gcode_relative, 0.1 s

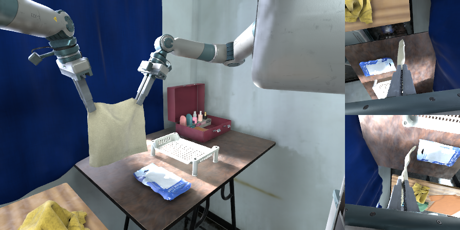R 593 -191 287, 20 46 -86, -96 26 -9, 6. L 644 0 295, 1 -32 -95, 96 -26 9, 3. Base. Camera 70 454 461, 47 -84 -27, -87 -49 1

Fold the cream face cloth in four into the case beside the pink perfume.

T1 G91 G1 X0.0 Y0.0 Z0.0 A0.0 B0.0 C0.0 S7.5
T2 G91 G1 X0.0 Y0.0 Z0.0 A0.0 B0.0 C0.0 S0.0
